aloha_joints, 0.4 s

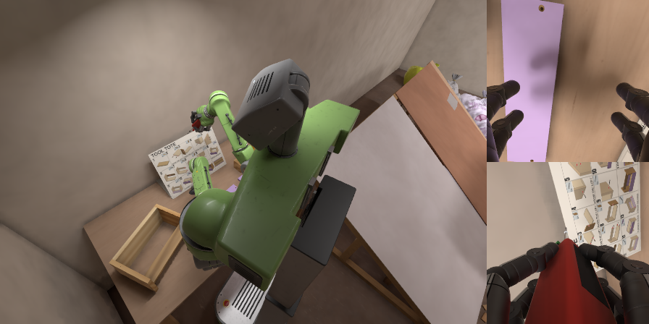R joints 9 -12 73 83 49 -131 -116, 585 -269 450, 64 -8 -77, -69 38 -62, 19, tips 21 -16 145, 18 19 146, -18 16 145, -18 -16 145. L joints -41 14 45 25 32 -102 -109, 470 -131 93, -1 -1 -100, 100 -2 -1, 103, tips 19 59 147, 18 -59 147, -18 -59 147, -18 59 147. Torso joints 845. Base. Camera -76 371 1158, 35 -58 -74, -83 -55 3
[-0.715, 0.247, 0.788, 0.442, 0.553, -1.776, -1.896, 0.81, 0.019, 0.059, 0.147, 0.018, -0.059, 0.147, -0.018, -0.059, 0.147, -0.018, 0.059, 0.147, 0.164, -0.207, 1.279, 1.455, 0.862, -2.292, -2.031, 0.15, 0.021, -0.016, 0.145, 0.018, 0.019, 0.146, -0.018, 0.016, 0.145, -0.018, -0.016, 0.145, 0.845, 0.000, 0.000, 0.000]

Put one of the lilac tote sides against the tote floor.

[-0.700, 0.262, 0.770, 0.435, 0.556, -1.767, -1.917, 0.82, 0.019, 0.059, 0.147, 0.018, -0.060, 0.146, -0.018, -0.059, 0.147, -0.018, 0.059, 0.147, 0.144, -0.182, 1.267, 1.432, 0.842, -2.283, -2.027, 0.03, 0.018, 0.016, 0.126, 0.020, -0.031, 0.110, -0.016, -0.031, 0.109, -0.016, 0.031, 0.110, 0.845, -0.055, -0.019, -0.125]
